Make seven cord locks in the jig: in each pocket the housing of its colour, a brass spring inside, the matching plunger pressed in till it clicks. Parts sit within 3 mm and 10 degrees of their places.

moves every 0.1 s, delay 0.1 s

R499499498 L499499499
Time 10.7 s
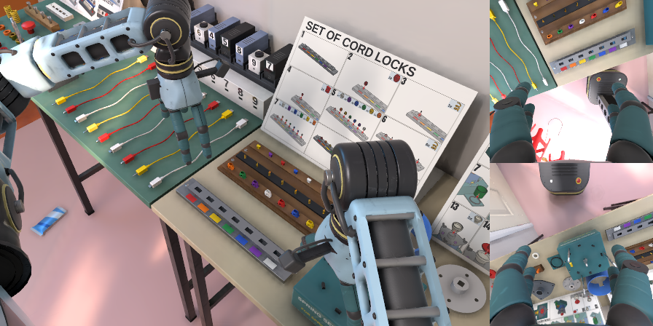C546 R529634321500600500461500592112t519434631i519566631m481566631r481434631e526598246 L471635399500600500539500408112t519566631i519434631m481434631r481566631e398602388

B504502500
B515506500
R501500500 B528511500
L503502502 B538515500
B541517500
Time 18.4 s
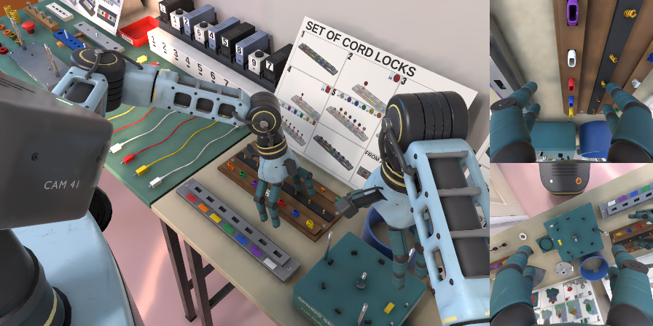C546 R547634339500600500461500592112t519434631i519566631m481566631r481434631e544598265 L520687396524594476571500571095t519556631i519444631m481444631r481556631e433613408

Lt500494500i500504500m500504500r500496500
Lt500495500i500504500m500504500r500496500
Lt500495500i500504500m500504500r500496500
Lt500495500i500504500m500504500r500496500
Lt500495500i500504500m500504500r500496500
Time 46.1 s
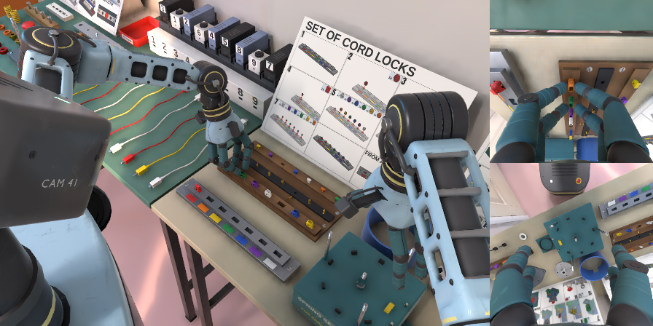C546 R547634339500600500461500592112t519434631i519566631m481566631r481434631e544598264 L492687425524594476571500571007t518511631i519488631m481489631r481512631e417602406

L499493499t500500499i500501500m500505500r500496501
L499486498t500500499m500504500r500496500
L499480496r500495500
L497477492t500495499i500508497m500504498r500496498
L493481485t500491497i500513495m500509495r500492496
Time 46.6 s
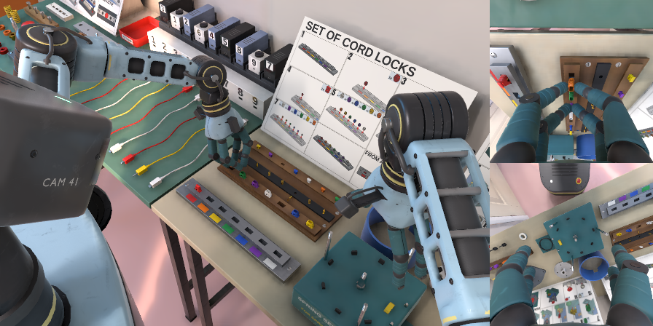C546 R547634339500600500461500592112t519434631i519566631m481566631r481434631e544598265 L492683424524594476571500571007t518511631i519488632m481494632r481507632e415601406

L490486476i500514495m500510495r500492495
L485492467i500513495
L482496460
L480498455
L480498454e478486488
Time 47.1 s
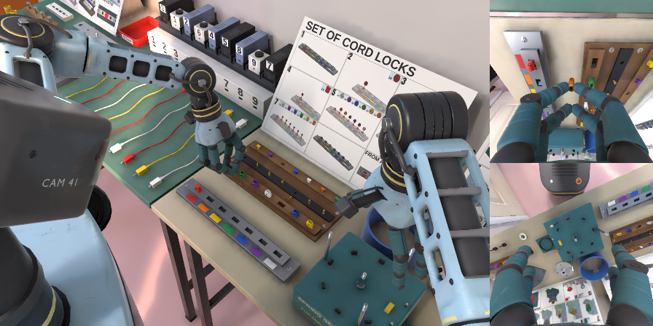C546 R547634339500600500461500592112t519434631i519566631m481566631r481434631e544598265 L487678413524594477570500571004t518510631i519490632m481495631r481507630e409595403

L482499459
L486500468
L491500480
L495500489
L498500495
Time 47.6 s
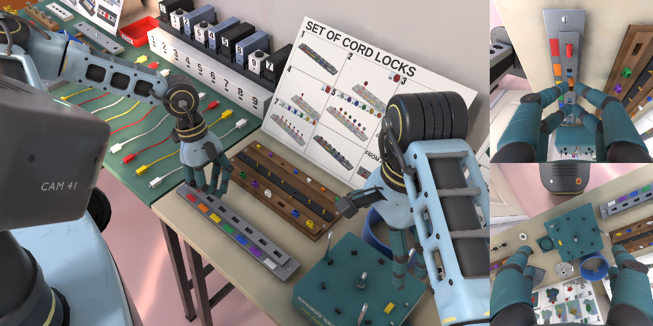C546 R547634339500600500461500592112t519434631i519566631m481566631r481434631e544598265 L481678400524594476571500571004t518510631i519490632m481495631r481507630e402590399

hold
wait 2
L500504499
L500509499
L500513499
L499513499
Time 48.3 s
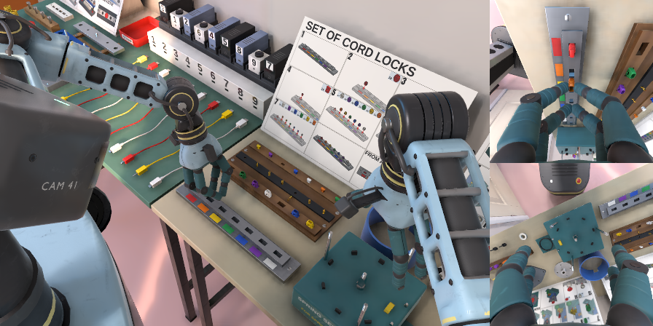C546 R547634339500600500461500592112t519434631i519566631m481566631r481434631e544598265 L481680399524594476571500571004t518510631i519490632m481495631r481507630e402590399

L499511498
L499508498
hold
L500502499
hold
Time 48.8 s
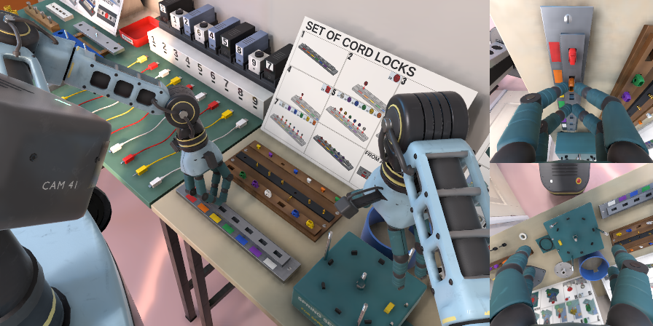C546 R547634339500600500461500592112t519434631i519566631m481566631r481434631e544598265 L481684399524594476571500571004t518510631i519490632m481495631r481507630e404592400

hold
hold
L499501499t500490496i500517492m500512493r500488494
L499503499t500489495m500514492r500486493
Lt500496499i500506498m500505498r500495498
Lt500501500i500498500m500498500r500501500
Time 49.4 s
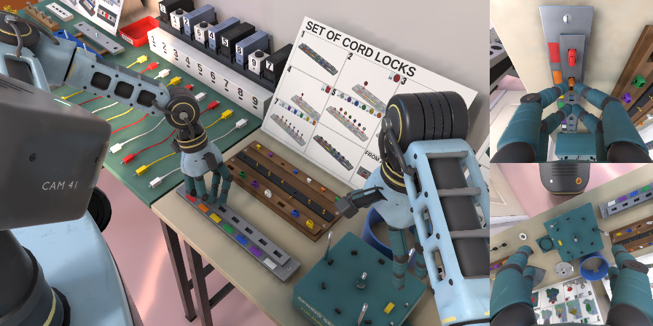C546 R547634339500600500461500592112t519434631i519566631m481566631r481434631e544598265 L481685399524594476571500571003t518510631i519490632m481496630r481507630e404592400

Lt500503500i500496500m500496500r500504500
Lt500505500i500494500m500495500r500505500
Lm500496500
Lt500504500i500495501
Lt500501500i500494501
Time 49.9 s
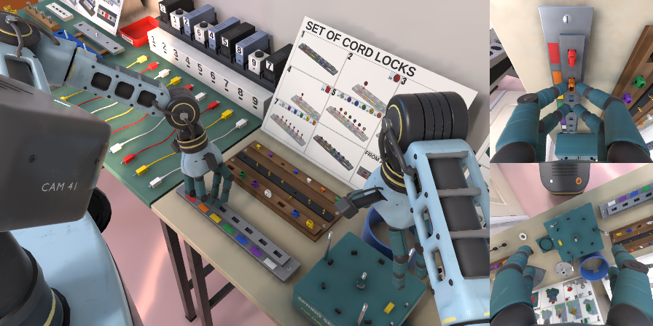C546 R547634339500600500461500592112t519434631i519566631m481566631r481434631e544598265 L481685399524594476571500571010t518515631i519488630m481490631r481512630e404592401

L499500499i500494502
L499493499i500493502
L501485500i500496501m500497500r500501500
L505481504i500501500
L512484509m500497500r500502500
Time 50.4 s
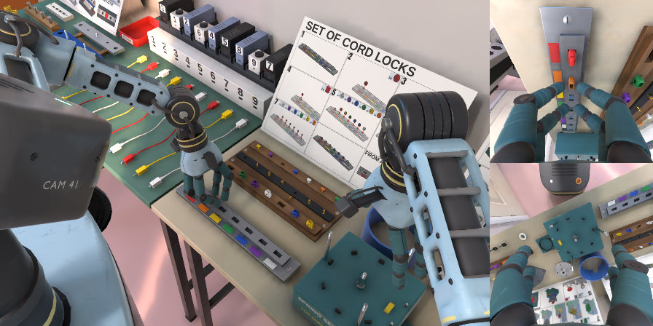C546 R547634339500600500461500592112t519434631i519566631m481566631r481434631e544598265 L481684400524594476571500571016t518515631i519482632m481489631r481512630e403592400

L521490519i500503500
L530495528
L536498535i500501500
L539499539r500500501
L541502540
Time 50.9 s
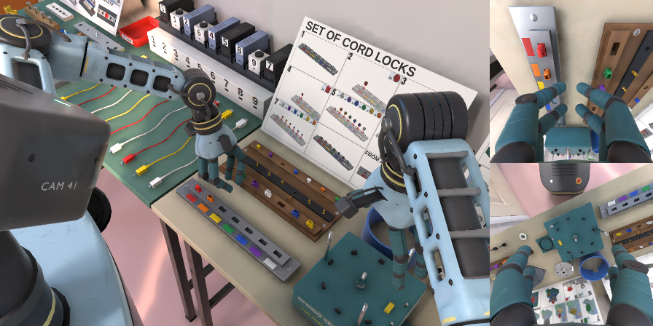C546 R547634339500600500461500592112t519434631i519566631m481566631r481434631e544598265 L490680408524594475571501571014t518515631i519485632m481486631r481514630e409596403

L540506539i500501499
L536509534
L529510527
L518507517
L509504508
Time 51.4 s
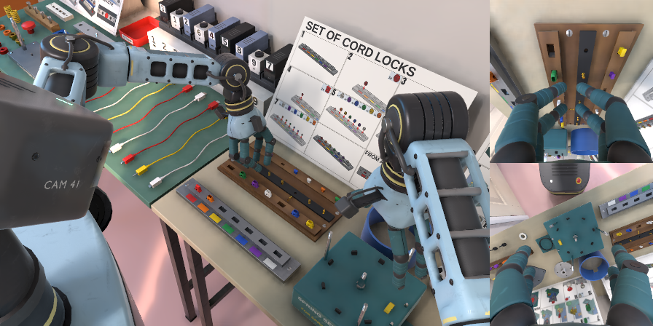C546 R547634339500600500461500592112t519434631i519566631m481566631r481434631e544598264 L505682423524594475571501571013t518515631i519486631m481486631r481514631e425607408

hold
hold
hold
hold
L499505500
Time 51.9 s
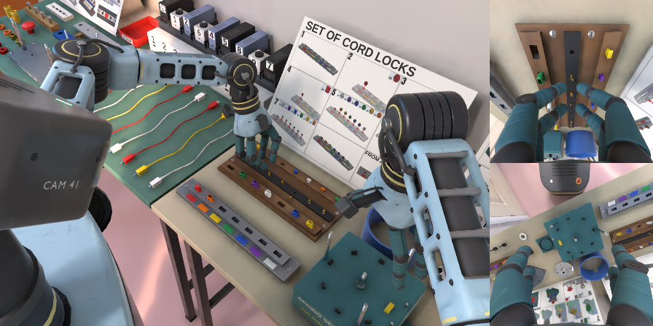C546 R547634339500600500461500592112t519434631i519566631m481566631r481434631e544598264 L507683426524594476571500571012t518515631i519486631m481486631r481514631e428609408

L498510500
L498512500
L499510499
L500506499
hold
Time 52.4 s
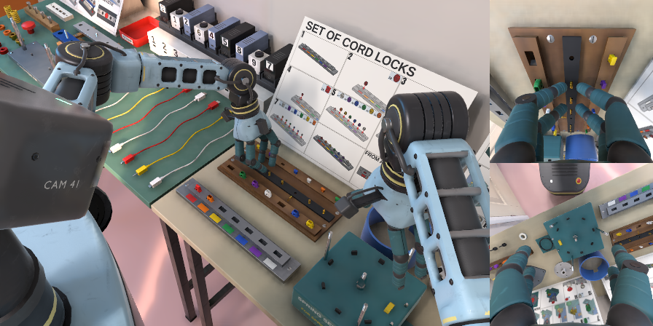C546 R547634339500600500461500592112t519434631i519566631m481566631r481434631e544598265 L507687426524594476571500571012t518515631i519486631m481486631r481514631e428610408

hold
Lt500495500i500504501m500504501r500494500
hold
Lt500495500i500505500m500504500r500494500
Lt500495500i500506500m500506500r500494500
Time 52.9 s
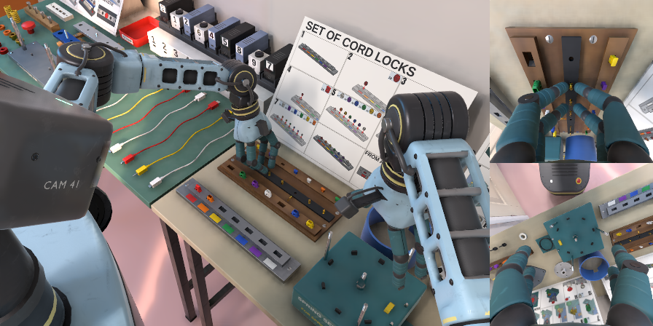C546 R547634339500600500461500592112t519434631i519566631m481566631r481434631e544598265 L507688426524594476571500571006t518511631i519488632m481489632r481510632e429610408

Lt500495500i500507500m500506500r500495500
Lt500499499i500502499m500503499r500498499
Lt500497498i500504497m500502498r500497498
Li500504497
hold
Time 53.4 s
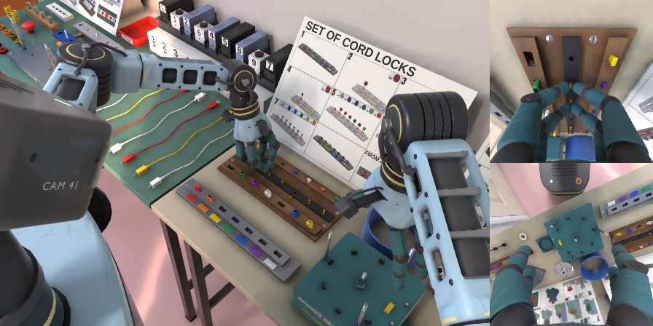C546 R547634339500600500461500592112t519434631i519566631m481566631r481434631e544598265 L507688426524594476571500571003t518509631i519490632m481492631r481506631e429610408

hold
L499494498
L499488498
L496480496
L493476492
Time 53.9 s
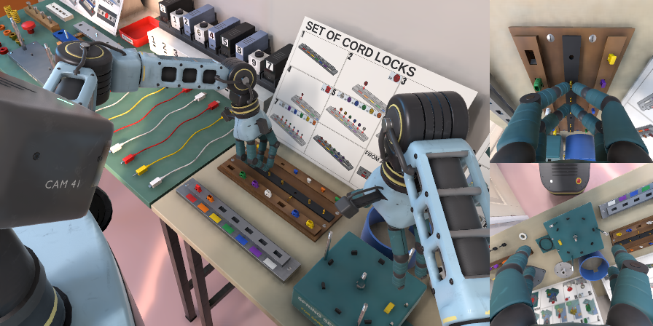C546 R547634339500600500461500592112t519434631i519566631m481566631r481434631e544598265 L507686426524594476571500571002t518508631i519490631m481492630r481506631e428610408

L484477484
L476481475
L466488465
L458494457
L453497452
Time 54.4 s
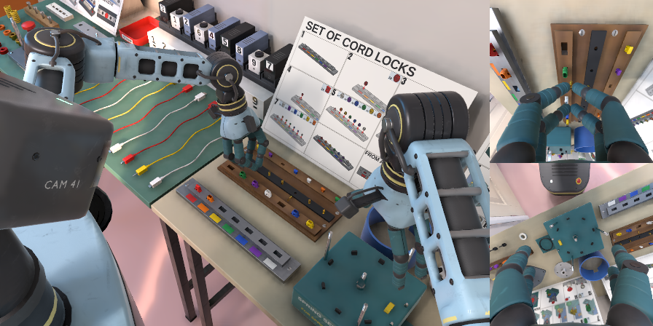C546 R547634339500600500461500592112t519434631i519566631m481566631r481434631e544598265 L499678418524594477570499571002t518508631i519491631m481492630r481506631e419603407

L452499451499500500500e459470482
L458500456
L467500465
L479500477
hold
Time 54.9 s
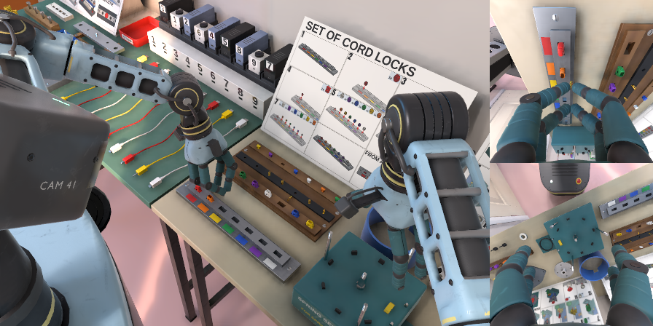C546 R547634339500600500461500592112t519434631i519566631m481566631r481434631e544598265 L483678401525594477570499571002t518508631i519491631m481492630r481506631e403591400

hold
hold
hold
L499503500i500506498m500504499r500496498
L499508500
L499510500
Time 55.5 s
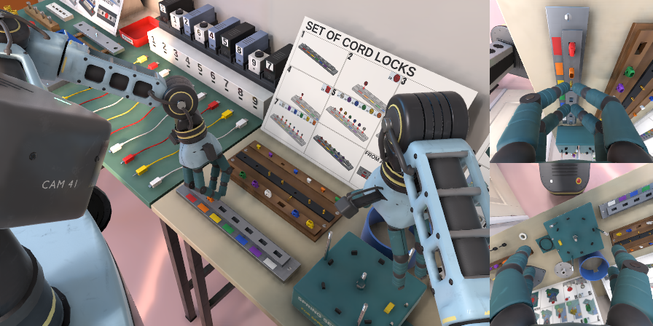C546 R547634339500600500461500592112t519434631i519566631m481566631r481434631e544598265 L481679399524594476570500571002t518508631i519491631m481492630r481506631e402590399

L499510500
L499508499
L499507499
hold
hold
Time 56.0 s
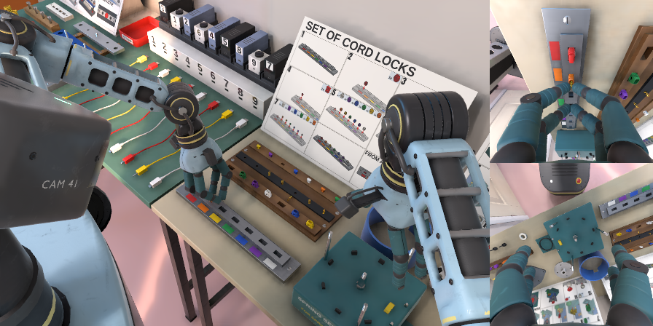C546 R547634339500600500461500592112t519434631i519566631m481566631r481434631e544598265 L481683400524594476571500571001t518509631i519491631m481492631r481506630e403591400

hold
hold
L500496499
L500493498
hold
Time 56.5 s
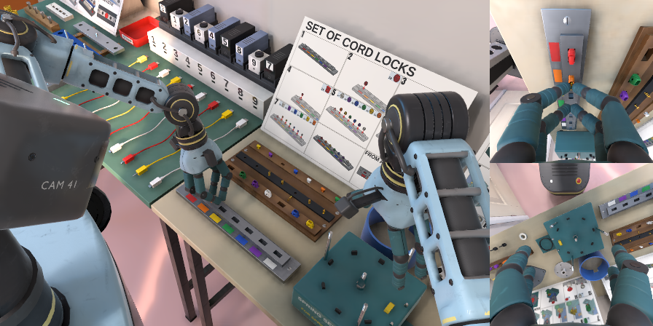C546 R547634339500600500461500592112t519434631i519566631m481566631r481434631e544598265 L481683400524594476570500571001t518509631i519491631m481492631r481506630e403591400

hold
L499500499
L499503499
L499504499
L500504499
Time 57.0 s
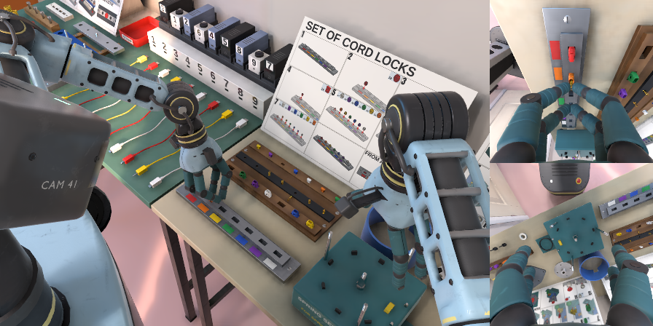C546 R547634339500600500461500592112t519434631i519566631m481566631r481434631e544598265 L481682400524594476570500571001t518509631i519491631m481492631r481506630e403591400

hold
L500501499
hold
hold
hold
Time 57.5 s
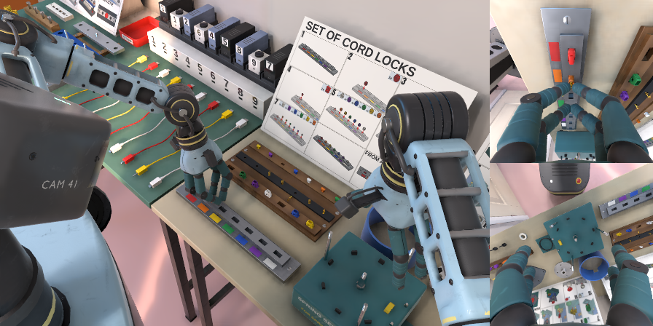C546 R547634339500600500461500592112t519434631i519566631m481566631r481434631e544598265 L481683400524594476570500571001t518509631i519491631m481492631r481506630e403591400

Lt501493497i500510496m500509496r500491496
L500500499
Lt500498499i500503499m500503499r500497499
Lt499502500i500499500m500498500r500502500
Lt499504500i500496500m500496500r500504500
Lt500505500i500495500m500495500r500505500
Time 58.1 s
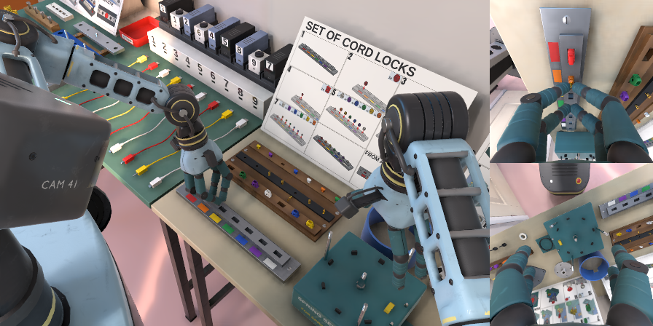C546 R547634339500600500461500592112t519434631i519566631m481566631r481434631e544598265 L481683400524594476570500571002t518509631i519491631m481492631r481506631e403591400

hold
Li500498500m500497500r500505500
Lm500498500
L499498499
L499493499
